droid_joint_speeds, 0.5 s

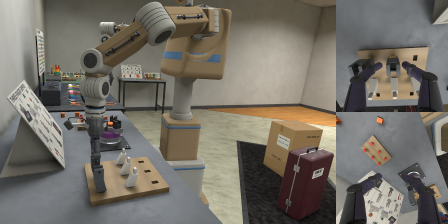R joints 88 22 -90 92 -76 -4 8, 428 -122 243, 10 20 -97, -88 48 1, 47, tips 0 -32 146, 0 32 147. L joints 82 44 -125 64 -50 11 -143, 413 458 83, 0 0 -100, 19 -98 0, 45, tips 0 31 146, 0 -30 147. Torso joints 664. Base. Camera 354 1137 422, -23 -94 -24, -97 22 8

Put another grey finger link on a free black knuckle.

[0.00, 0.00, 0.00, 0.00, 0.00, 0.00, 0.00, 0.63, 0.000, 0.000, 0.000, 0.000, 0.000, 0.000, 0.00, 0.00, 0.01, 0.01, -0.01, -0.01, 0.02, 0.66, 0.000, -0.005, 0.001, 0.000, 0.007, 0.001, 0.000, 0.000, 0.000, 0.000]
